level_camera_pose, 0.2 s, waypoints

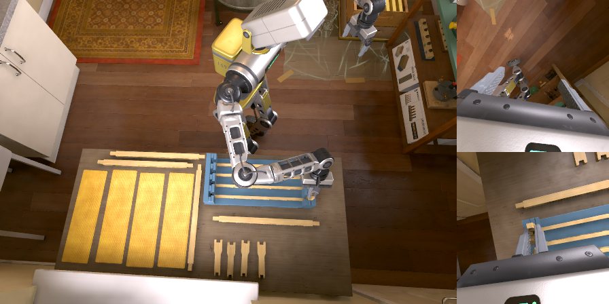R 289 1149 207, -2 88 -47, -100 0 5, 10. L 510 1043 864, 0 100 0, 45 0 -89, 110. Base. Camera 1293, -4 94 33, 100 5 0
R572787302498588453400500505010 L627761466500600500545500411110 B500500500

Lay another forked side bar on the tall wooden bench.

R572787302498588453400500505000
